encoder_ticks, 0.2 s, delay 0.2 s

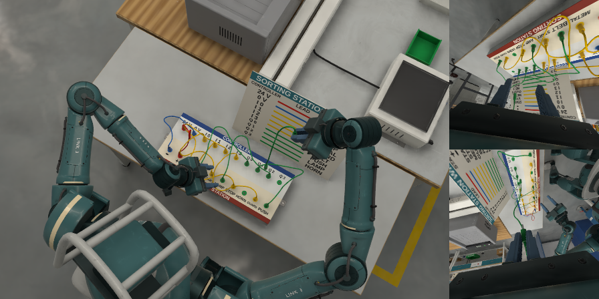R joints 121 39 -88 66 132 -100 -49, 500 -182 555, 0 52 -86, -100 0 0, 10. L joints 104 28 -115 135 45 -55 81, 362 -5 235, 43 -44 -79, 71 71 0, 50. Torso joints 477. Base. Camera 127 -173 1511, 25 13 -96, 49 -87 1
3427,2490,1043,2798,3545,907,1487,10,3230,2369,736,3589,2556,1424,2964,50,477,0,0,2048

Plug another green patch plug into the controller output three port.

3427,2490,1043,2797,3545,906,1487,0,3230,2369,736,3588,2556,1424,2964,50,477,0,0,2048
